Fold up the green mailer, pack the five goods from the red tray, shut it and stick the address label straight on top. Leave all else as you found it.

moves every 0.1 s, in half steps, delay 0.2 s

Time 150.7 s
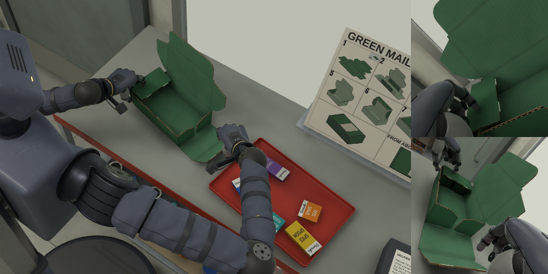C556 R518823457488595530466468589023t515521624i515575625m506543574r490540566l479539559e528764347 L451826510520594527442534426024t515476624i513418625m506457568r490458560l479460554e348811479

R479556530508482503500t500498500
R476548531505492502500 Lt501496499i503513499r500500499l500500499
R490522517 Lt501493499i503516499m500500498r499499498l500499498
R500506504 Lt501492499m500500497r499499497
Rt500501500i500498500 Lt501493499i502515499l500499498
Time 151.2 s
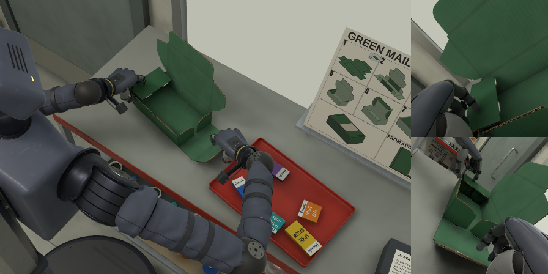C556 R514833461480593532451462579025t515519624i515574625m506543574r490540566l479539559e525776353 L451826510520594527442534426024t515476624i513418625m506456567r490458560l479460554e348811479

Rt500505500i500495500 Lt501495499i502514499m500499498r500499498
R501500504 Lt500498500i502513500
Ri500495500 Lt501500500i502510500
Rt500503500i500495500 Lt500501500i502509500m500501502r500501501l500500501
Rt500503500i500495500 Lt500501500i502508500m500501503r500501503l501501502
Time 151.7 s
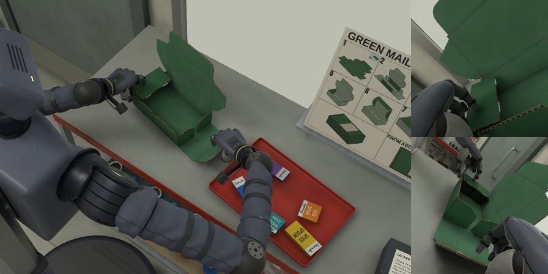C556 R514833461481593532451462579018t515523624i516570626m506543574r490540566l479539559e525777354 L451826510520594527442534426023t515474624i513418625m506455563r490457557l478459552e348811479

Rt500503500i500495500 Lt500499500i502509500m500501504r500501503l501501503
Rt500503500i500495500 Lt501495499i503513499m500500502l501501502
Rt500504500i500495500 Lt501493498i503515499m500500499r500500499l500500499
Ri500494500 Lt501494499m500500497r500499497
Rt500504500i500494500 Lt501494499l500499498
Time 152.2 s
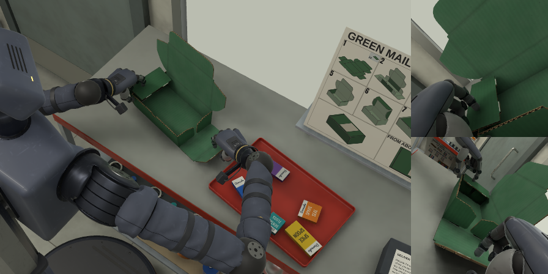C556 R514833461481593532451462579011t515527624i516563626m506543574r490540566l479539559e525777354 L451826510520594527442533426024t515475624i513418625m506456567r490458560l479460554e348811479

Rt499504500i500494500 Lt501493499i502516499m500499498r500499498l500499498
Rt500504500i501494500 Lm500499498
Rt500504500i501494499 Lt501494499i502515499
Rt500504500 Lt500496499i502513499
Rt500504500 Lt500499500i502512500
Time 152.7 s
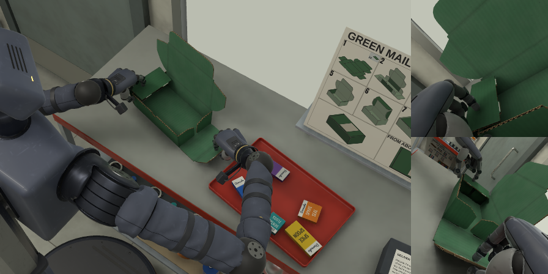C556 R514833461481593532451462579001t515533624i516555626m506543574r490540566l479539559e525777354 L451826510520594527442534426023t515474624i513418625m506455563r490457556l478458551e348811479

Rt500504499i500496499 Li502510500m500501502r500500501l501500501
Rt501509497i502489496m500500497r500501498l500501498 Lt501500500m500501503r500501502l501501502
Rt502515494i503483493r500500497l500500497 Lm500501503
R501502504t502515494i503483492m501500497 Lm500500503r500501502l500501502
Rt502515495i503482493m501500497r500500497l501500498 Lt500497500i502511500
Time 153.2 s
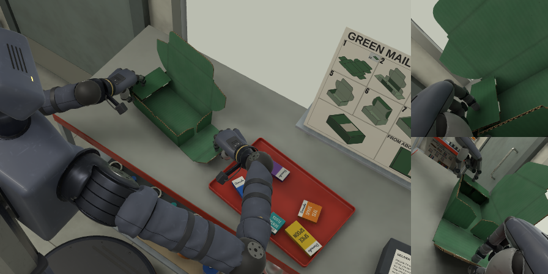C556 R514833461481593532451462579000t515536624i517552625m506544573r490541565l479539558e525777354 L451826510520594527442534426024t515475624i513417625m506456565r490458558l479459552e348811479

R501502502498500501500m500500497r500500497l501501498 Lt501495499i503513499m500500499
R501502502m500500497l501501498 Li503514499r500499498l500499499
R497492510492500497500m500500497r500500497l500500498 Lt501496499i503513500m500500497l500499498
R490476517484500491500 Li502513500
R479460528478500487500t502516494i503485493m500500497r500501497l500500498
